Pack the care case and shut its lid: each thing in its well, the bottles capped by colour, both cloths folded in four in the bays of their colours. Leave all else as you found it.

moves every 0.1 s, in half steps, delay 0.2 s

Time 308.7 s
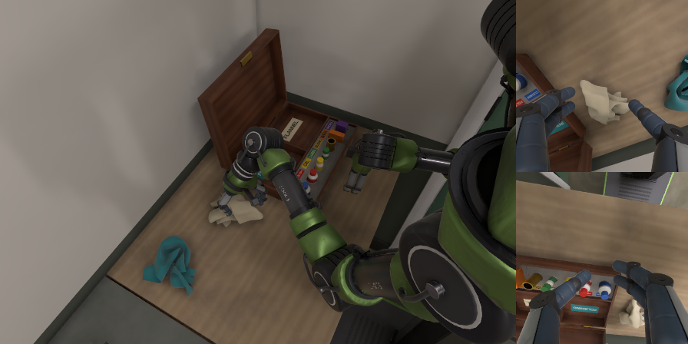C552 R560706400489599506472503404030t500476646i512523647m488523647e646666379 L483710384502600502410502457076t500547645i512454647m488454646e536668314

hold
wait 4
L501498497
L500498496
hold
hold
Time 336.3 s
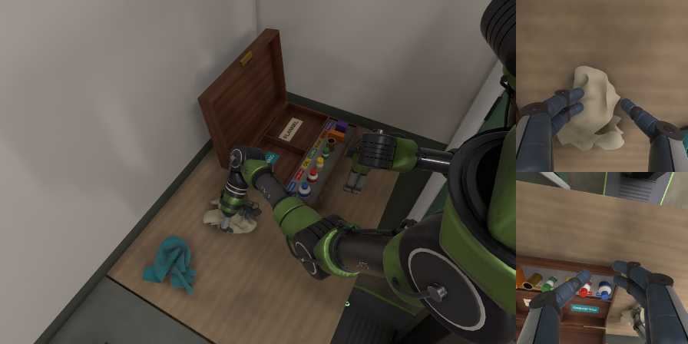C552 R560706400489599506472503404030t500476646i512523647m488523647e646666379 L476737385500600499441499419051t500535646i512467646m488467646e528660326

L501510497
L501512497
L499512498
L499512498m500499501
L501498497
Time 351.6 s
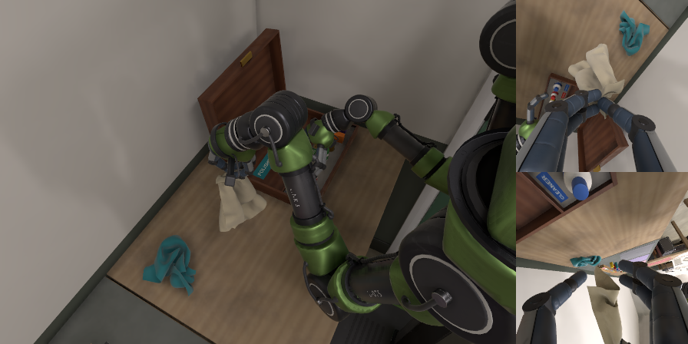C552 R522698404448561441566484426045t500470645i512531646m488532646e623671363 L480650368486596524402483510000t500503645i512491646m488490645e533668310

R502494508510500502500 L506508508500528491500
R502494508508500503500 L507508510500528491500
R504494507508500503500 L507508510500526491500
R503494505508500503500 L505508511500526491500
R503496505508500503500 L505508511500526491500
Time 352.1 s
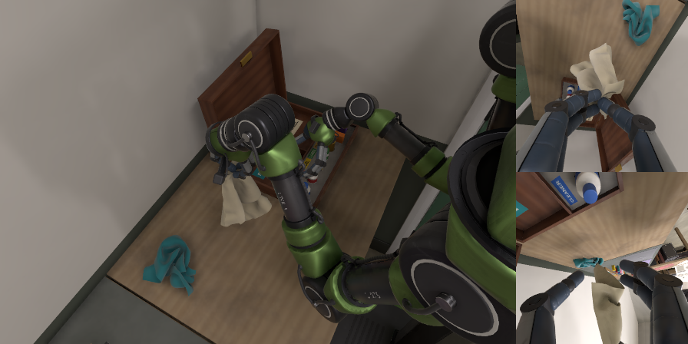C552 R522697406448565445566490426050t500466646i512533647m488533647e623671363 L482652371499597525406491532000t500503645i512491646m488490645e531668310

R504496507507500501500 L505508511500526491500
R504496507507498501500 L507508510498526492500
R502494508507498501500 L507508510498526492500
R501494506508498503500 L506508508500524491500
R503496505507500501500 L505506506501520493500
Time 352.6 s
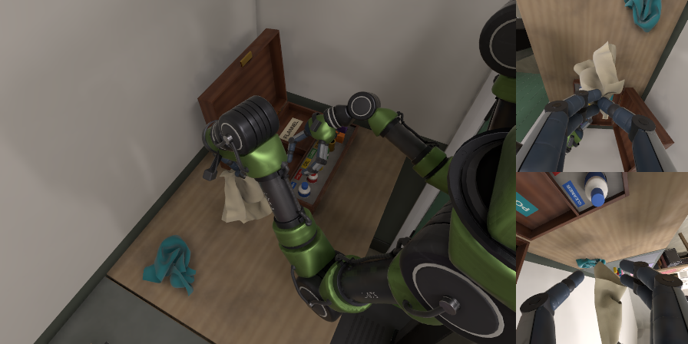C552 R522696408447567448567495425050t500466646i512533647m488533647e623671362 L483654374510597523413497550000t500503645i512491646m488490645e528667310

R504496503505500502500 L504504504499516494500
R503496501 L504502504500512496500
R503496501503500501500
R500498500
L502500499500502500500
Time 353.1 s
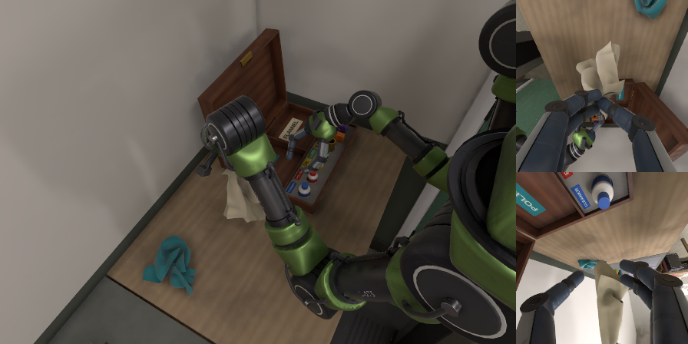C552 R523696409447569451567499426050t500466646i512533647m488533647e623671362 L484656375519596520422502562000t500503645i512491646m488490645e526666311

hold
hold
hold
hold
hold
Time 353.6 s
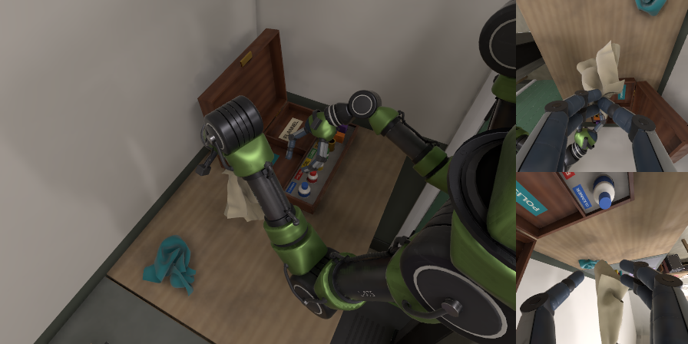C552 R522695410447569451567500426050t500466646i512533647m488533647e623671362 L484656376520596520423502564000t500503645i512491646m488490645e526666311

hold
R495506494
R486514489
R476524483499500503500
R467532479
R463534476497500504500
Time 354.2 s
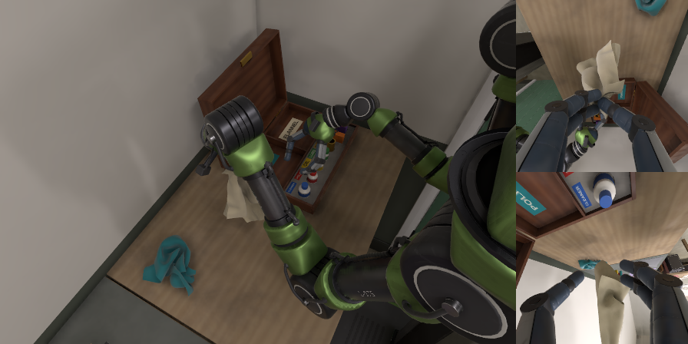C552 R521697409447569451567500426050t500466646i512533647m488533647e623671363 L484656376520596520423502564000t500503645i512491646m488490645e526666311

R463534476
R467532479
R470528481499500503500
R477522485
R483516488
